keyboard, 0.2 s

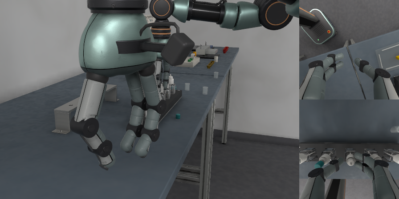R 32 234 946, -1 100 0, 26 0 97, 25, tips 0 -21 146, 12 21 147, -12 21 147. L -31 152 325, 0 100 0, -64 0 -77, 26, tips 0 22 146, 12 -21 146, -12 -21 147. Base. Camera 1164, 0 28 96, 100 0 0

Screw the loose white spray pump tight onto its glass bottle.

R> d1 r1 w1 q24 x1
